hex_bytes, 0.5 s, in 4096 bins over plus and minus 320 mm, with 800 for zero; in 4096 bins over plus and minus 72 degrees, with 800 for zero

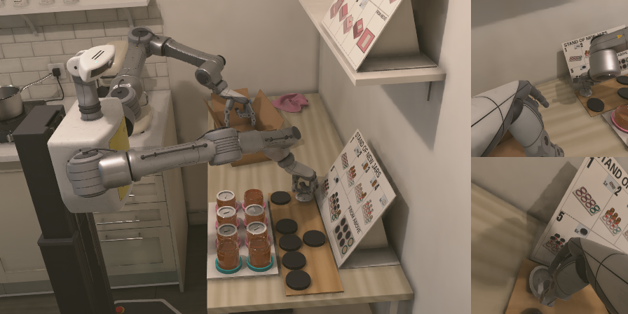R 196 1068 1547, 0 100 0, 97 0 -22, 3, tips 17 36 122, 19 65 124, 7 47 80, -11 44 71. L -28 873 1752, 4 94 -34, -99 0 -12, 55, tips 11 -2 134, 16 -100 136, 7 -47 80, -11 -44 71. Base. Camera 1101, -3 50 86, 100 5 0

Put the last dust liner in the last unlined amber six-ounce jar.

7FC7FD871800800800F72800800800800800800800800800800800800800800800800800800766800800800800800800800800800800800800800800800
